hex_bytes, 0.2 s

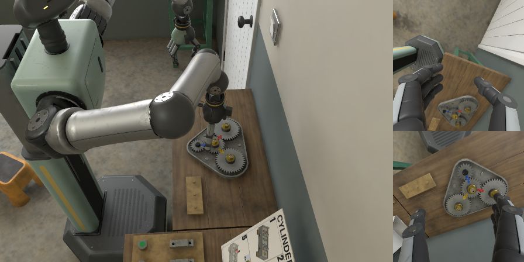R 51 915 731, 0 100 1, 27 -1 96, 126, tips 0 -76 145, 23 74 147, 0 74 147, -23 74 147. L -59 900 1116, 0 100 0, 94 0 33, 60, tips 0 40 145, 23 -38 147, 0 -38 147, -23 -38 147. Base. Camera 1093, -1 78 62, 100 1 0

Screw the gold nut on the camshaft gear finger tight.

8C88037AC8187F269B000800800800800800800800800800800800800800800800800800800888800800800800800800800800800800800800800800800
